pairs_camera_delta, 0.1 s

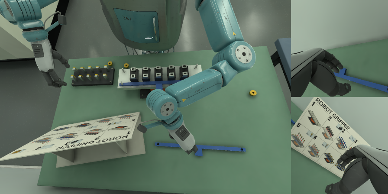R -309 -87 547, 12 36 92, -2 93 -36, 63, tips 15 8 125, 21 86 126, 4 86 126. L 129 166 535, 12 36 92, -70 -63 34, 42, tips 15 -18 124, 21 -75 126, 4 -76 126. Base. Camera 678, -13 -36 -92

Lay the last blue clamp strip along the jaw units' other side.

R: position x=+0 y=+0 z=+0 grip=+1 thumb thumb_x=+0 thumb_y=+0 thumb_z=+0 index index_x=+0 index_y=+0 index_z=+0 middle middle_x=+0 middle_y=+0 middle_z=+0 | L: position x=+41 y=+27 z=+12 rotation rx=-2.9 ry=-7.9 rz=-20.3 thumb thumb_x=-1 thumb_y=+1 thumb_z=+0 index index_x=+0 index_y=-1 index_z=+0 middle middle_x=+0 middle_y=+1 middle_z=+0 | base forward=+0 left=+0 turn_left=+0.0
